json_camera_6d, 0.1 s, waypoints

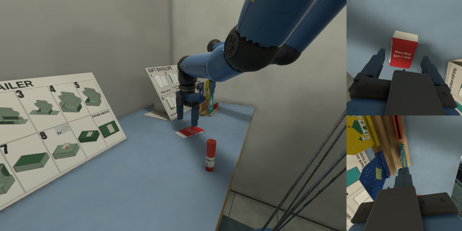R 215 -136 877, 3 93 38, 86 17 -48, 0. L 59 19 681, 2 94 35, -57 -28 77, 85. Base. Camera 321, -2 -94 -35
{"right": {"position": [0.215, -0.136, 0.877], "rotation": [0.506, -0.340, 0.793, 0.862, 0.168, -0.478], "gripper": 0.000}, "left": {"position": [0.059, 0.019, 0.681], "rotation": [-0.819, 0.216, -0.531, -0.573, -0.280, 0.770], "gripper": 0.085}, "base": [0.000, 0.000, 0.000]}

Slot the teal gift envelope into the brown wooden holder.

{"right": {"position": [0.216, -0.136, 0.879], "rotation": [0.507, -0.325, 0.798, 0.862, 0.163, -0.481], "gripper": 0.000}, "left": {"position": [0.059, 0.020, 0.682], "rotation": [-0.819, 0.217, -0.531, -0.573, -0.280, 0.770], "gripper": 0.085}, "base": [0.000, 0.000, 0.000]}
